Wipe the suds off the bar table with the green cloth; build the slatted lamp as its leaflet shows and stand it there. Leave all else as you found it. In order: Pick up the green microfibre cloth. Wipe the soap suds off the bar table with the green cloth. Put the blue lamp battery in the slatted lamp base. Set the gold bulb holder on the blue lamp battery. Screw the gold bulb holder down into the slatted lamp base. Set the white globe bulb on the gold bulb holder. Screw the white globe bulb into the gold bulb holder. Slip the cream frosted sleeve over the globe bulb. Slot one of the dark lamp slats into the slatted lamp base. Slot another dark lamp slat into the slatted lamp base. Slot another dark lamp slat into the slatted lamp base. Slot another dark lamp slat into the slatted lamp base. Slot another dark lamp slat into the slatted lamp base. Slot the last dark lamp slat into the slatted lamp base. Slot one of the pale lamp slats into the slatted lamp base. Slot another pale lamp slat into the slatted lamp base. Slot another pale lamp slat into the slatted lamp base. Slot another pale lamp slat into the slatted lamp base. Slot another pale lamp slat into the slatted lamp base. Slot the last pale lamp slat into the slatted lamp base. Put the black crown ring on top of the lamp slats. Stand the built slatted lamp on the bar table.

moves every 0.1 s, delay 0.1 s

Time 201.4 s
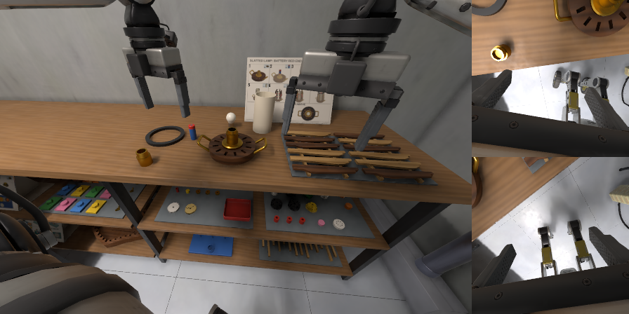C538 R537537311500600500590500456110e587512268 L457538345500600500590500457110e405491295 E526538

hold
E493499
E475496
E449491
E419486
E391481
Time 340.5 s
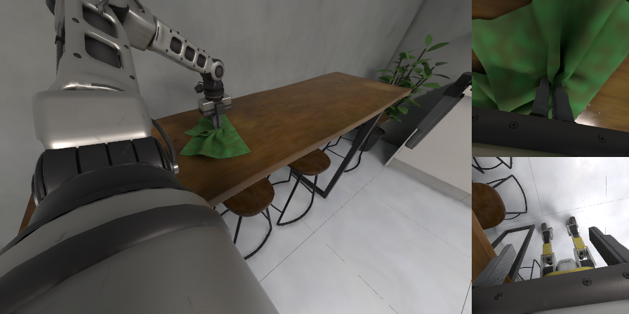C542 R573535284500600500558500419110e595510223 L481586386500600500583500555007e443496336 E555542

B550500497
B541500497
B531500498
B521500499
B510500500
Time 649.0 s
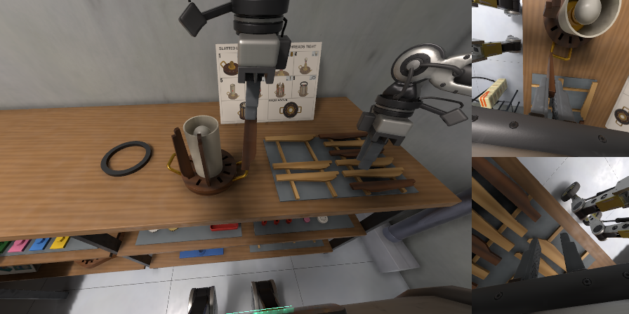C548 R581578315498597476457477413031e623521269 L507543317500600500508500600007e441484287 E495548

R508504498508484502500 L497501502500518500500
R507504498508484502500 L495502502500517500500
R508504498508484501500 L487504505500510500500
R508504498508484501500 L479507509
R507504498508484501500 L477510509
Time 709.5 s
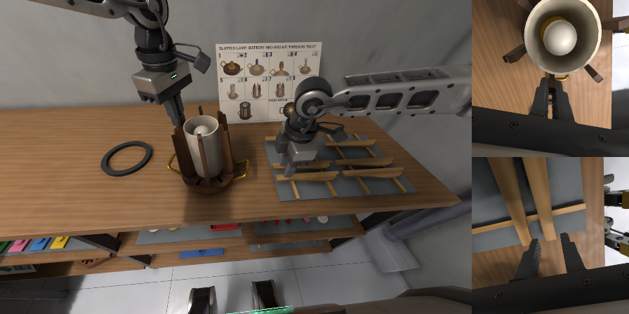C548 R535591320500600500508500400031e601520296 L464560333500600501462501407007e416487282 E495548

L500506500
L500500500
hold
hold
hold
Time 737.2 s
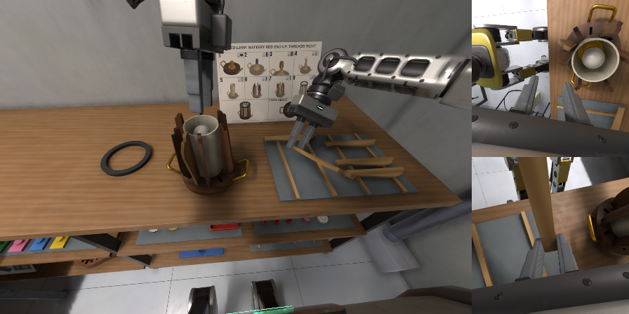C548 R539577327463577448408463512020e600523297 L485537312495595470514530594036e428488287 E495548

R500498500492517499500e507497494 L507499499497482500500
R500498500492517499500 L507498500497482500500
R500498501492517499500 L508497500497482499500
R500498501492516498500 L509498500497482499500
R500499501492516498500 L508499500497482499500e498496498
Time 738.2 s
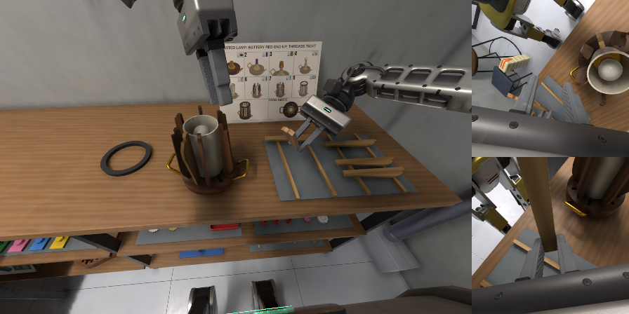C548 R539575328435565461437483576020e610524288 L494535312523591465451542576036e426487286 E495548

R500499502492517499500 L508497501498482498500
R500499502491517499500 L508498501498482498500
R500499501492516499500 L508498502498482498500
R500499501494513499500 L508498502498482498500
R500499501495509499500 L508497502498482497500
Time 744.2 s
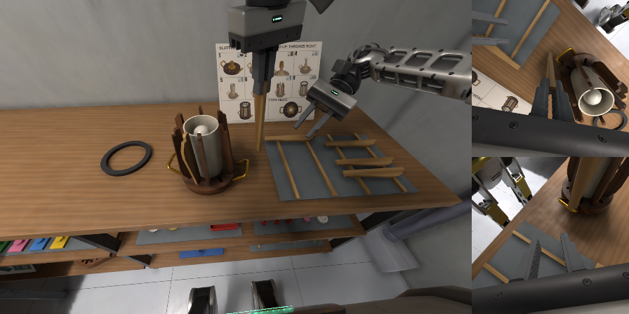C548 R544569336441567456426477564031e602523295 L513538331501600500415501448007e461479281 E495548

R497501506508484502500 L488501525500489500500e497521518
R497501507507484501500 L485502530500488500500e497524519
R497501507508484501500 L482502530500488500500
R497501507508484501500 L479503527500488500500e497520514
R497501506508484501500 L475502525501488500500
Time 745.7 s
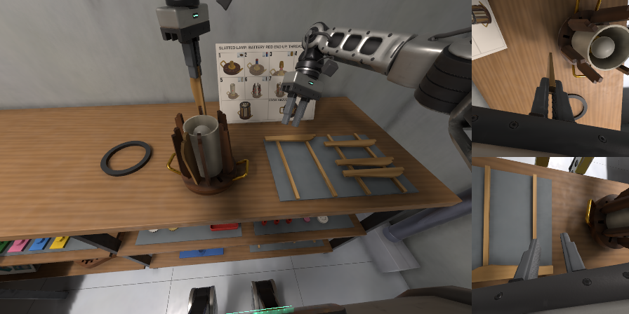C548 R539572347478585452413461470031e580521308 L472540356500600500464500407007e441491291 E495548

R497504509508484501500 L469500483500488500500
R497505508508484501500 L472500479500488500500
R497505508508484502500 L475501476500489500500
R497504508508483502500e494495501 L479502473499489500500e465496482
R496504508508483501500 L482502470499488500500
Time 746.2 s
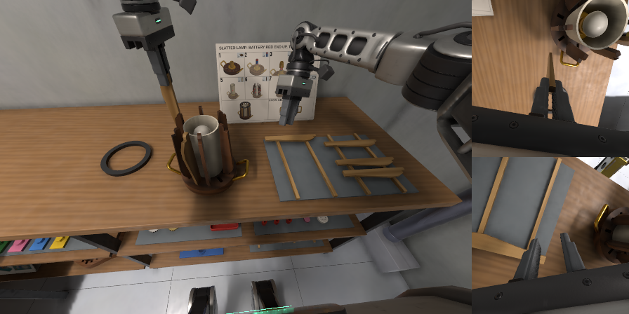C548 R538574352490591460428466440031e576521309 L456541346500600501485501401007e421485282 E495548

R496504508508484501500 L485502468499488500500
R498505508508484502500 L490500467500488500500
R498504508508484502500 L496501466500488500500
R497504508508484502500 L502503469499489500500
R496504508508484502500 L516507483499494500500
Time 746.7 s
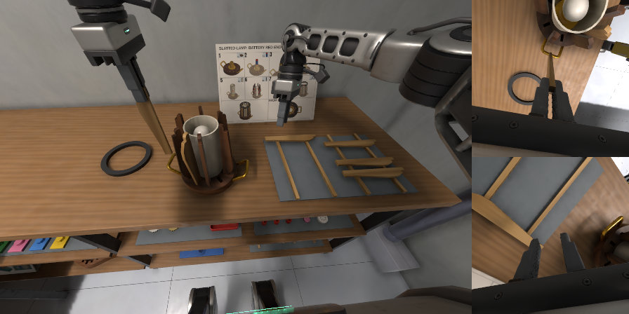C548 R536577356498596472452475416031e574519309 L449543328500600501508501400007e406482270 E495548

R497505509508484501500 L528511498
R497505510508484501500 L529514504
R496504509508484502500 L524514505
R495503508508484502500 L515512502
R496504509508484501500 L508510500
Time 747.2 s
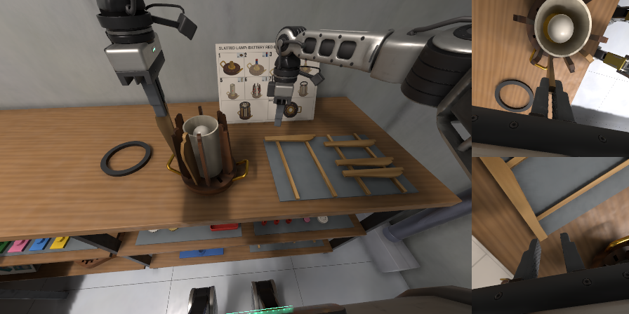C548 R534579361501599489484489402031e575519309 L462549325500600500513500401007e413481275 E495548

R496504509508484501500 L503506500
R496506508507485502500
R498515505504491501500 L500500500
R499525502
R500524500
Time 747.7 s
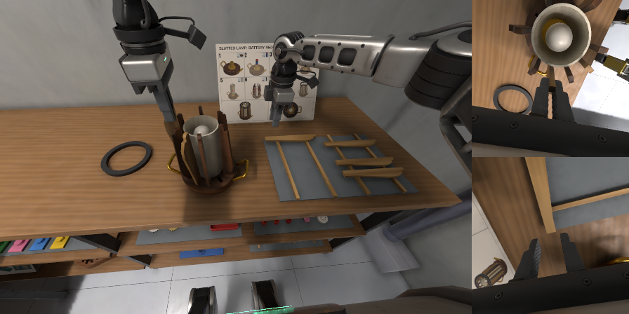C548 R532585365500600500507500400031e576522309 L463551325500600500513500401007e413481276 E495548

R500517499 L500500500
R500508499501500501500
R500503500
R500500500500500500500
hold
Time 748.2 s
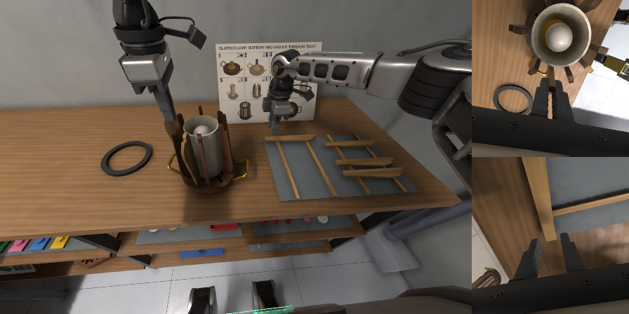C548 R532591365500600500507501400031e577524309 L463551325500600500513500401007e413481275 E495548

hold
L500501499500499500500
L499502499
L499503498500499499500
L499503498
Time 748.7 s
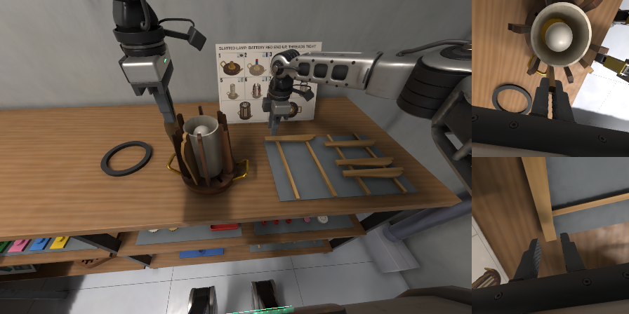C548 R532591365500600500508500400031e576524309 L463552325500600500514500401007e413481275 E495548

hold
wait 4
L500501500
L500503500
L500505500
L500505500
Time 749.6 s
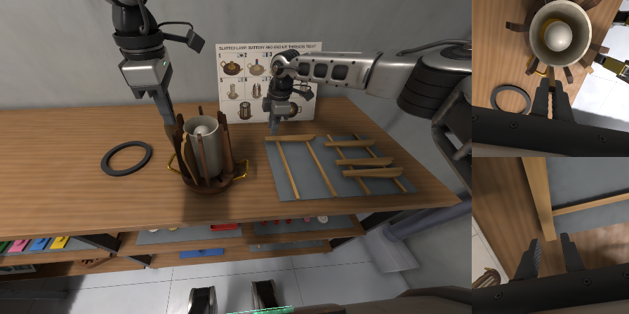C548 R532591365500600500508500400031e576524309 L463553325501600500514500401007e412482275 E495548

L500504500
L500504500
L500505500
L500505501
L500504501
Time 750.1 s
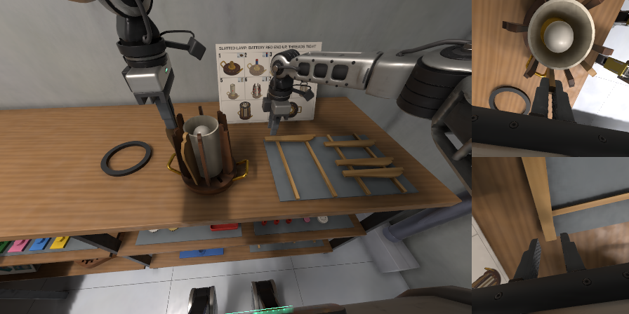C548 R532591365500600500508500400031e576524309 L463556325501600500514500401007e412483276 E495548

L500504500
L500505499
L500505500
L500504501
L500504501
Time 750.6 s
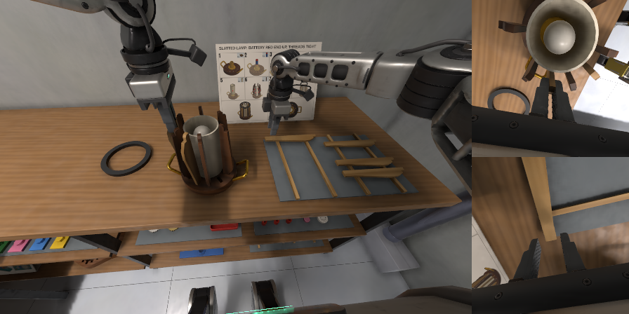C548 R532591365500600500507500400031e576524309 L463558325501600500514500401007e412484277 E495548

L500505500
L500505500
L500500500
hold
hold
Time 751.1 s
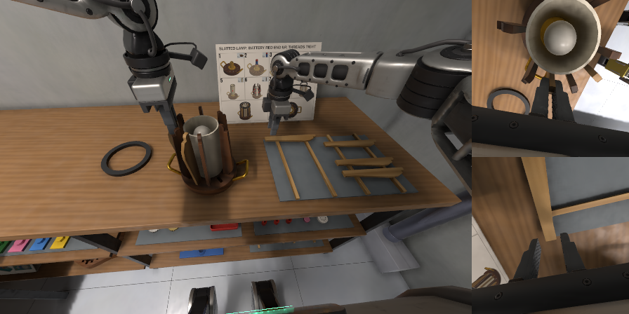C548 R532591365500600500507500400031e576524309 L463559325501600500514500401007e412484277 E495548

hold
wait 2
L500500500500500500515
L500500500500500500507
hold
hold
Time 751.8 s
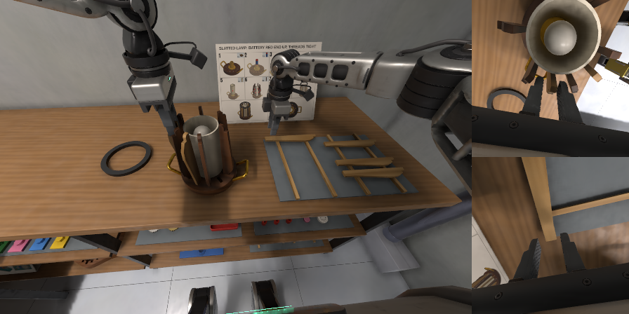C548 R532591365500600500508500400031e576524309 L463559325501600500514500401014e412484277 E495548

hold
hold
R500501500 L500499500
R499504500 L500495500
R498508500 L500490500
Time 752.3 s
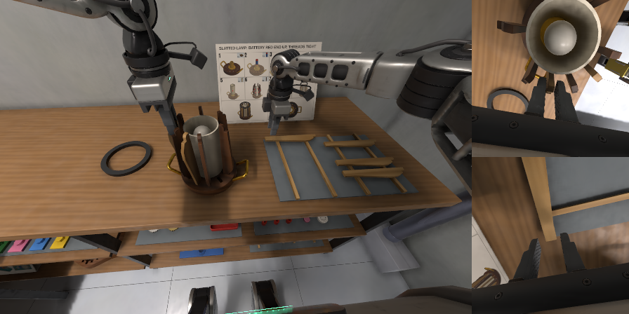C548 R532591365500600500507500400031e576525309 L463559325501600500514500401014e412484277 E495548

R498512501 L499483500
R497515502 L499477500
R497517501 L500474500
R499517500 L500476500
R500514500 L500486500
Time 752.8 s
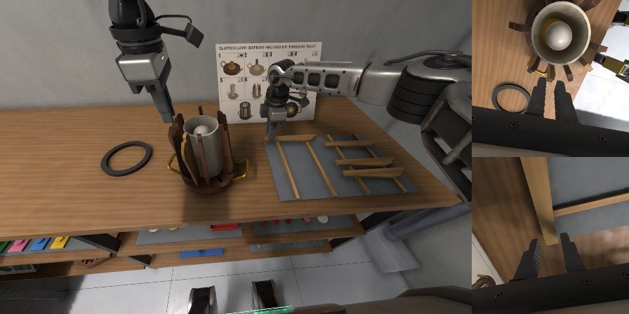C548 R531598365500600500507500400031e574528310 L463549325501600500514500401014e412481274 E495548

R500510500
L500500500
hold
hold
R500500500500500500469
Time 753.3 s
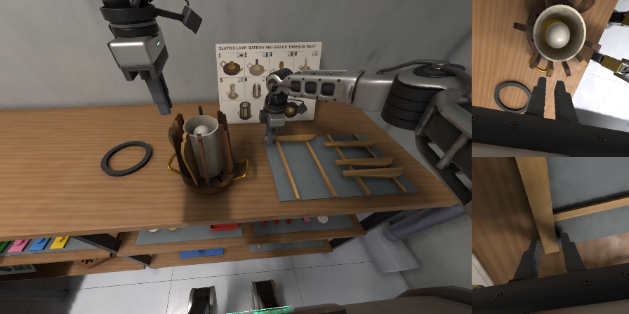C548 R531602365500600500508500400031e574530310 L463546325501600500514500401014e413480274 E495548

hold
hold
hold
hold
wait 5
R500490500 L500495501502504500522
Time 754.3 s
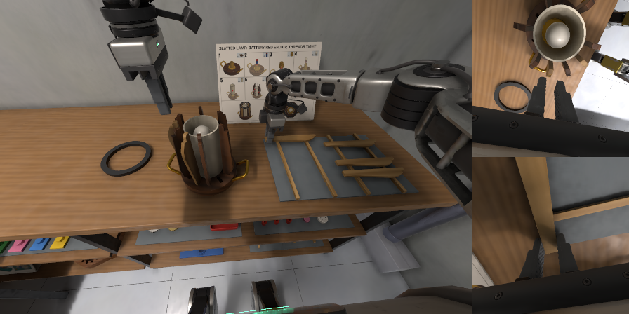C548 R531602365500600500508500400020e574530310 L463546325501600500514500401014e413480274 E495548

R501480500 L500491501504508501500
R502476496498504500500 L503489500506512501500
R504478491495510499500 L508489499507515501500
R505484488493514498500 L514491498508516500500
R505489486492516498500 L518494498508516499500
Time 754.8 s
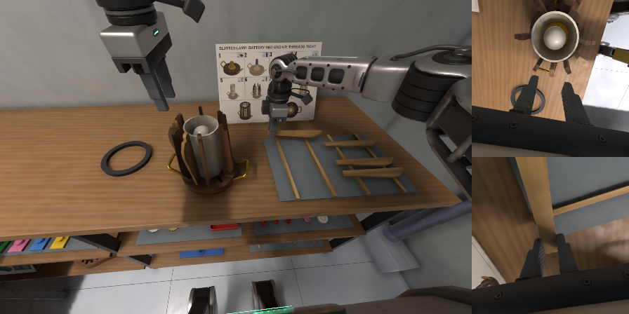C548 R532592363500600496498496400020e575526309 L465541325501600509494509401036e412479272 E495548

R505492485491517498500 L520496497508516498500
R505491485491517498500 L521495497508516498500
R505491485492517498500 L521494497508516498500
R504491485492517498500 L522494496507517497500
R504491485491517499500 L522495496507517497500
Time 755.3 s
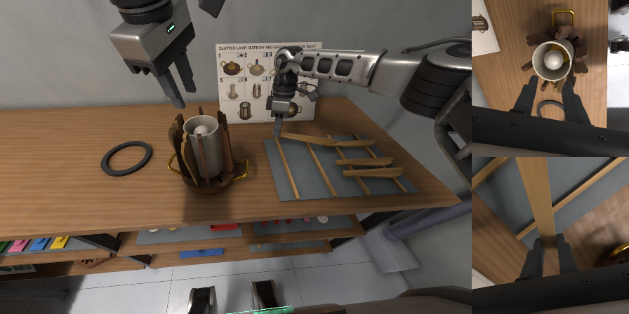C548 R535587355500598480466481408020e577524309 L476538323509597523465525409036e412478270 E495548

R504491486491516499500 L521495497507516496500
R504492485492516498500 L522495496507516496500
R504492485492517498500 L522495496506516495500
R504492486492517498500 L522495495506516495500
R504492486491517498500 L522495495506517494500
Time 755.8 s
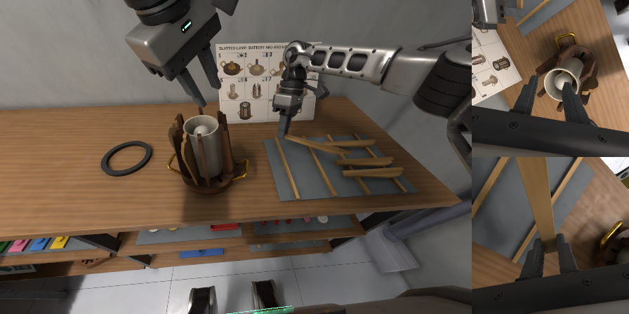C548 R537583347494594466439470427020e581523307 L488535321524592530442538428036e411479272 E495548

R504491486491517498500 L522495494506517494500e497505503
R504491486492517499500e511495495 L521495494505516494500
R503493488492517499500 L521495494505516494500
R502495491492517498500 L521496495504516493500
R501497493491516498500 L522499497504517493500
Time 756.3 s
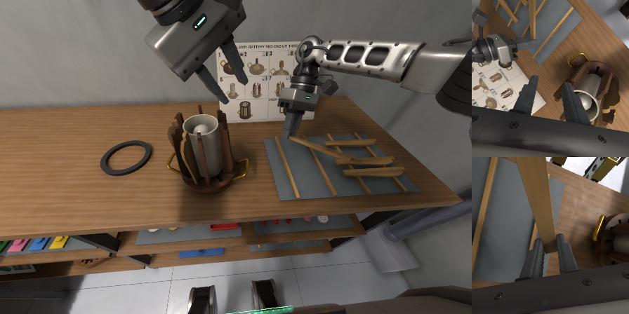C548 R539578340484588455418463456020e587521305 L500532318543585529428552453036e410482274 E495548

R500498493491516499500 L521503499504516493500
R500499494492517499500 L517504500503513494500
R500499495492517498500 L512503500501509495500
R500499495491517498500 L506501500
R500499496492517498500 L502500500500501499500
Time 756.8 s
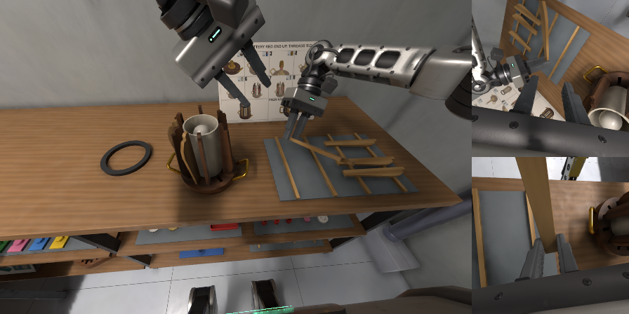C548 R539577336470580448408462494020e591523303 L509533318558579521426562473036e410490280 E495548

R500498495492517499500
R500498495492517499500
R500498495492516499500
R500499496492516498500
R500499496491517498500
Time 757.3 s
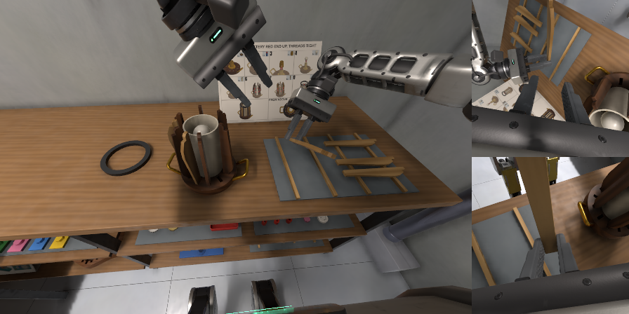C548 R539576333456574449410466529020e597524299 L509533318559578521426562474036e410490281 E495548

R500499496491517498500
R500499496492517499500
R500499496492517499500
R500499496492517498500
R500499497492517498500e512496489
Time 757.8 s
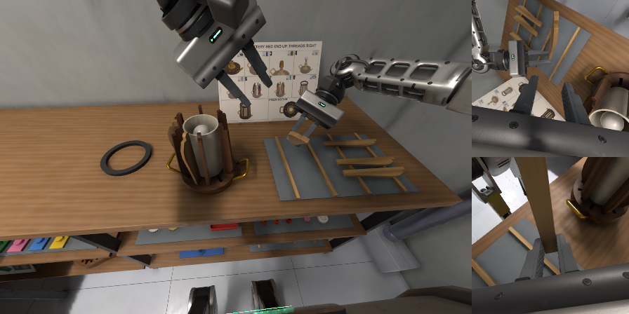C548 R539575331443568453422475558020e603525295 L509533318559578521426562474036e410490281 E495548

R501498497492517499500
R501498497492517499500
R501499497492517498500 L500501500
R500499497492516498500
R500499497492516499500
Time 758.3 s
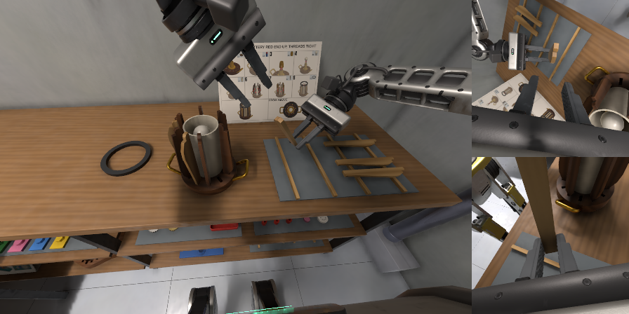C548 R539575330432564464445488583020e609524289 L509533318558578521426562474036e410490281 E495548

R500499498492516499500
R501499498493514499500
R501499498495510499500
hold
hold
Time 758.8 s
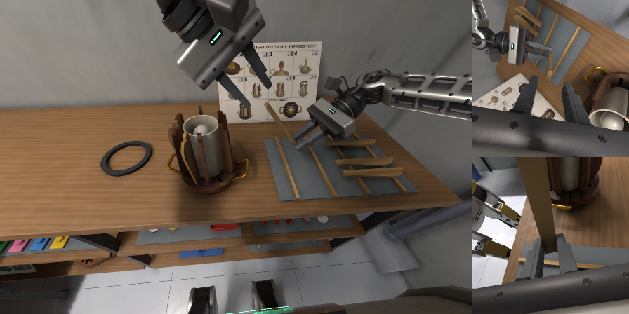C548 R539575329426562474467500594020e615524282 L509533318558578521426562474036e410490281 E495548

R500500500500500500500
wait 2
L504504502500500501500
L508509504
L512515505500500501500
L513519505
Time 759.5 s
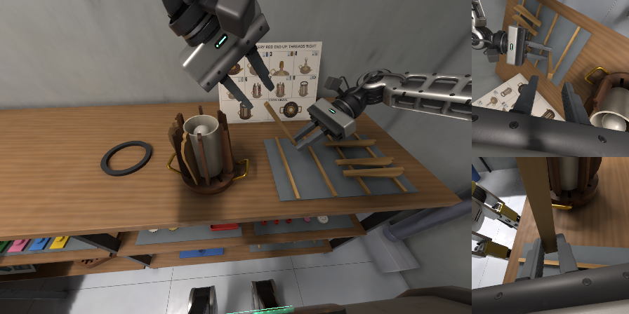C548 R539575329426562474467500594020e615524282 L511536319558579521425561474036e413491283 E495548

L512517504
L509512503
L504506502
L501502501
hold
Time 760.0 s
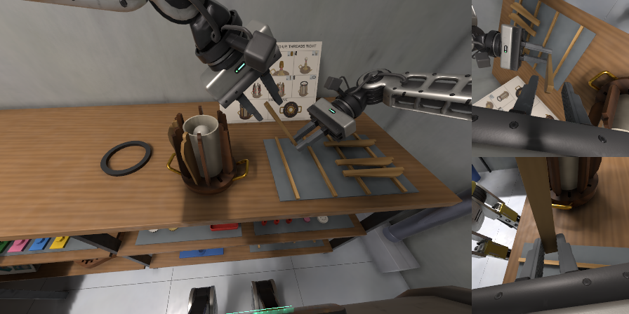C548 R539575329426562474467500594020e615524282 L516543321557579521425561474036e417492286 E495548

hold
L500500500500500500464
hold
hold
hold
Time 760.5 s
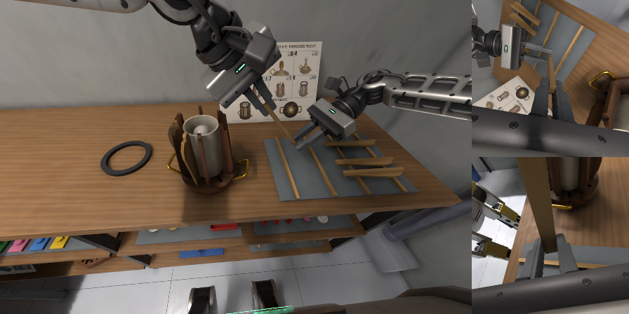C548 R539575329426561474467500594020e615525282 L516543321558579521425561474007e417492286 E495548

hold
hold
R500500500500500500515
R500500500500500500511
hold
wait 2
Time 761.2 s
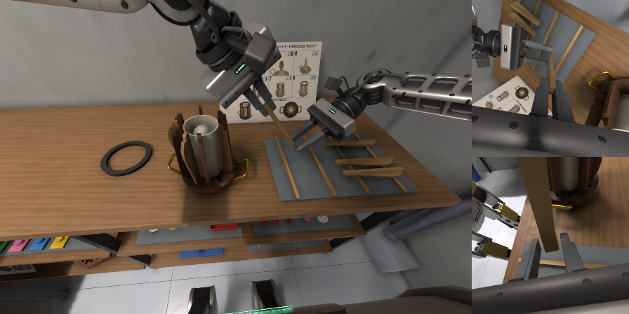C548 R539575329426561474467500594031e615525282 L516543321557579521425561474007e417492286 E495548

hold
R506495502
R512490504 L500499501500501501500
R517486506 L499498504498502507500
R518485507501499500500 L498497507497504514500
R515490503503493500500 L498496508496505517500
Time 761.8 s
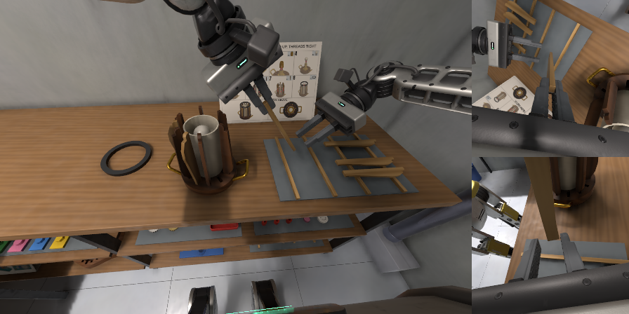C548 R545570331426562474467500594031e616524281 L516542322552584518420555474007e419492286 E495548

R511497498506487501500 L498496508496506517500
R508501496507484502500 L498496508496506516500
R509501496508483502500 L498496508496505517500
R509501496508484501500 L497495508497505517500
R509501496508484501500 L497495508497505517500
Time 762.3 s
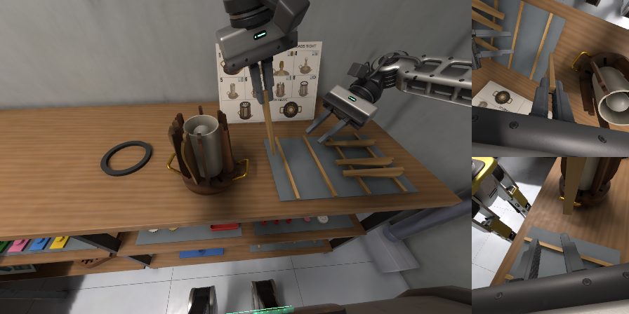C548 R551569330432564463444488582031e614524283 L514540326524597506405524480007e435489290 E495548

R510501497508484502500e495496506 L496495508496505517500
R510501497508483502500 L496495508497506515500
R510500497508483501500 L497497505499511509500
R509500496508484501500 L497500501500516504500
R510501497507484501500 L496502500500518501500
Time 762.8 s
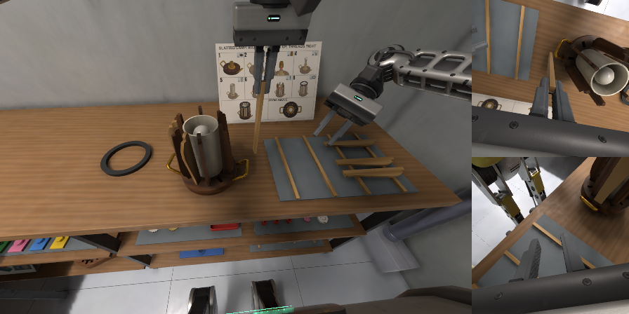C548 R556569328443568454423475558031e612522286 L512538330500600500400500495007e452489290 E495548

R510501497507484501500 L496502501500519500500
R510501497508484502500 L496501501500519500500
R510500497508484502500 L496501501500518500500
R510500497508484501500 L496502501500518500500
R510501498508484501500 L497502500500519500500
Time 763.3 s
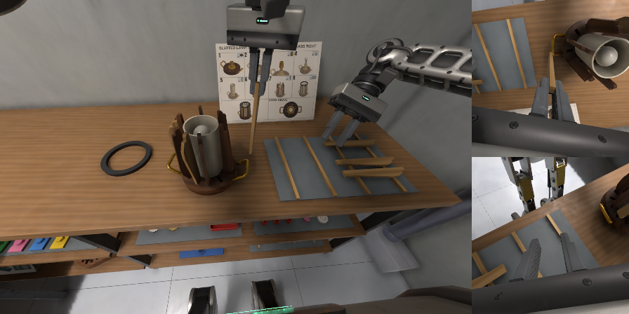C548 R562569326456574449410466528031e611522287 L510538330499600500405499530007e450491291 E495548

R510501498508483501500 L497503500500519500500
R510501498508483502500 L498503501500518500500
R510501498507484502500 L499503501500518499500
R510502498507484501500 L500503501500519500500e499501501
R510503498508484501500 L500504501500519500500
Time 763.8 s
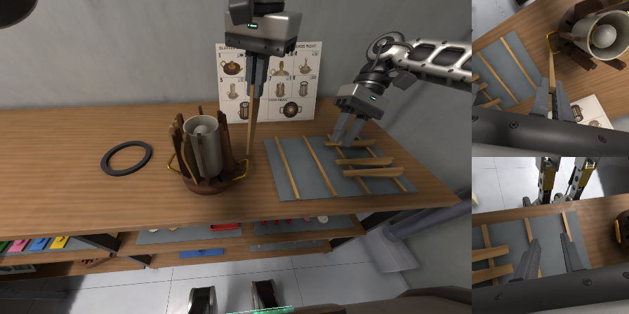C548 R568570325471581449408462490031e611522287 L509540331500600500424500565007e448493293 E495548

R509504498508484502500 L500504501500518500500
R509505499508484502500 L500504501500518500500
R509504499508484501500 L500504501500519500500
R509504498508484501500 L500504501500519500500
R509504499508483502500 L499503501500518500500
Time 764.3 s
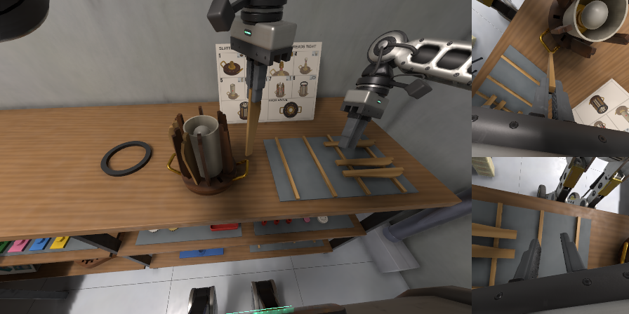C548 R572572324483587454416463461031e613522285 L509543331500600500448500585007e448495294 E495548

R509504499507483502500 L498502500500518500500
R508505499507484501500 L497502500500519500500
R508505500508484501500 L497502499500519500500
R509504501508484502500e506497491 L495502499500517500500
R509504500508484502500 L485505498500510500500
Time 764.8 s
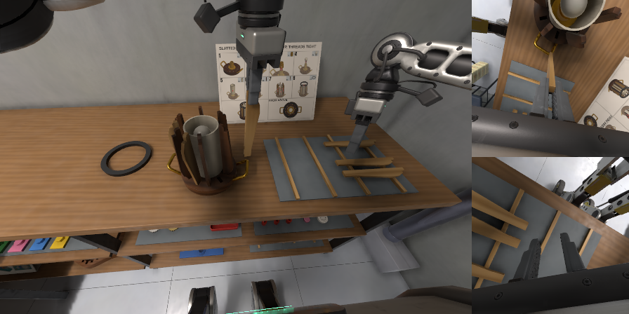C548 R577575324493593463434468432031e615522282 L508544331500600500481500598007e446497295 E495548

R508504500508484501500 L476508497
R508504500508484501500 L474510498
R508504500508484502500 L479511499499500500500
R509505499507484502500 L485510499
R508505499507484501500 L490508499
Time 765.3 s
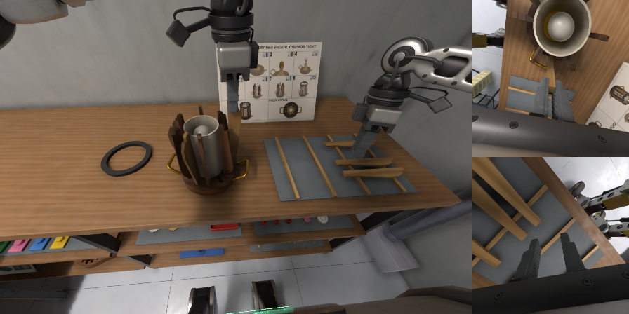C548 R582577324499597477460478411031e619522276 L497549330500600500487500599007e435499295 E495548

R507504500508484501500 L495506499
R507504500508484502500 L499505500
R508504500508484502500
R508503500508484502500 L500501500
R508503500508484501500
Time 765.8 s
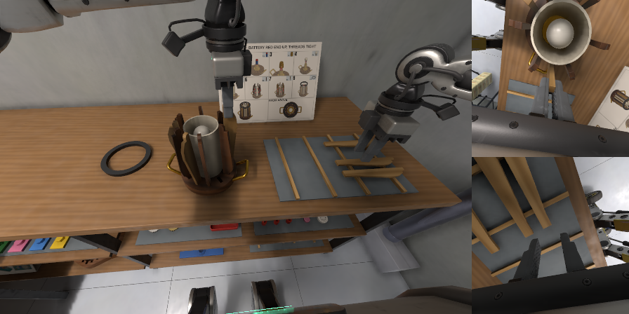C548 R586580324501600493493493401031e624525267 L495551330500600500487500599007e432501295 E495548

R507506500507485501500
R504515500504490501500
R501524500
R499524499
R500517499
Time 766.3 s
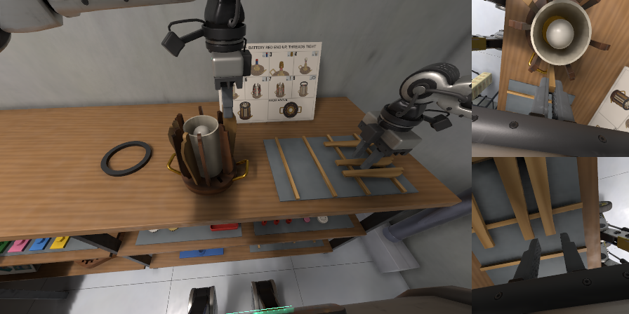C548 R588588324500600500508500400031e625527263 L495551330500600500487500599007e432501295 E495548

R500508500
R500503500
hold
hold
L499501500
L498502500
